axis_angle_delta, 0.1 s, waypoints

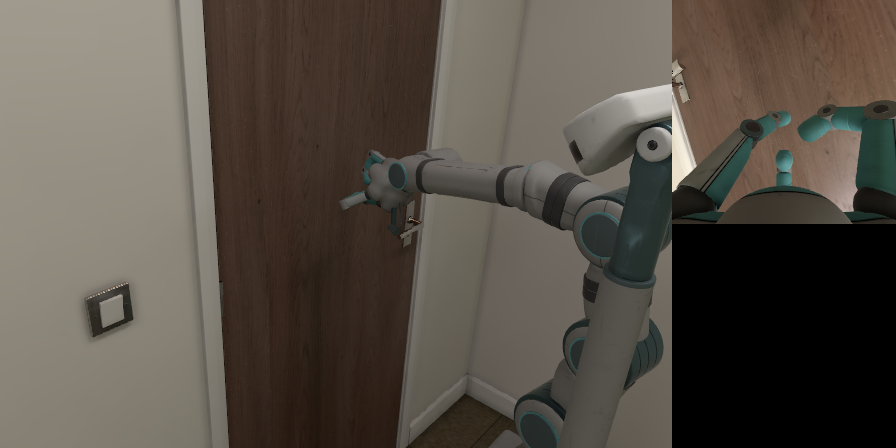R 639 -194 1241, 85 -16 -50, 50 54 67, 20, tips 0 0 179, 25 15 132, -25 15 132. Camera -195 814 1775, 60 -67 -42, -73 -68 3

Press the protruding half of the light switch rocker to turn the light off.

position: -0.7 7.6 -1.6; rotation: 0.98 0.09 -0.15 5.4; gripper: 1.9; thumb: 0.0 0.0 0.1; index: 0.0 0.0 0.0; middle: 0.0 0.0 0.0
